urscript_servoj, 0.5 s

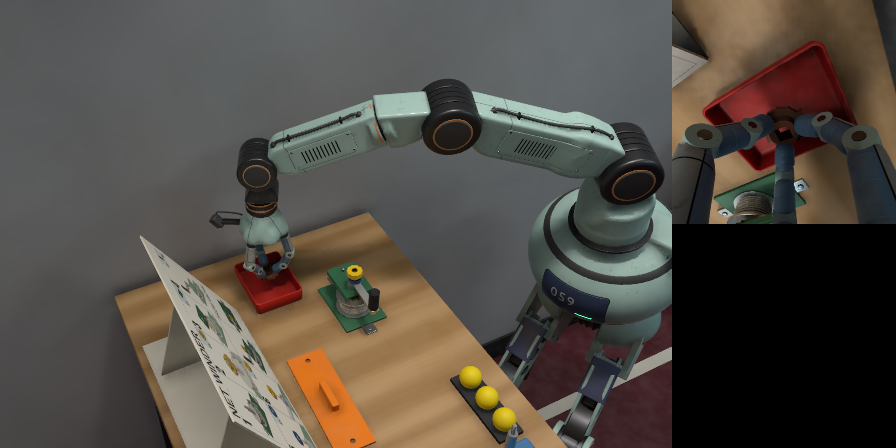R joints 46 56 48 8 69 125, 453 -482 57, 1 1 -100, -99 -12 -1, 20, tips 0 -19 146, 16 10 146, -14 9 145. Torso joints 221. Base. Camera 1207 342 1118, -58 -49 -65, -65 76 0
servoj([0.7988, 0.9820, 0.8399, 0.1460, 1.2062, 2.1765])
rq_move(219)
set_thumb([0.000, -0.019, 0.146])
set_index([0.016, 0.010, 0.146])
set_middle([-0.014, 0.009, 0.145])
set_torso([0.221])
set_base([0.000, 0.000, 0.0000])

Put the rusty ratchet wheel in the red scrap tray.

servoj([0.7879, 1.0023, 0.8827, 0.1402, 1.1403, 2.1814])
rq_move(245)
set_thumb([0.000, -0.006, 0.140])
set_index([0.001, 0.000, 0.137])
set_middle([-0.002, 0.001, 0.139])
